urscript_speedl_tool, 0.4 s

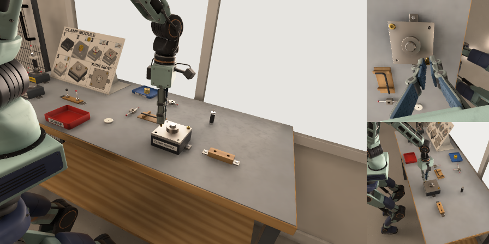R -36 346 633, 0 100 0, -12 0 -99, 11. Base. Camera 468, 5 49 87, 99 -11 0

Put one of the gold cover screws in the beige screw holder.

speedl(in_tool([0.195, -0.007, -0.035, 0.00, -0.01, 2.09]), a=5)
rq_move(255)
set_base([0.000, 0.000, 0.000])
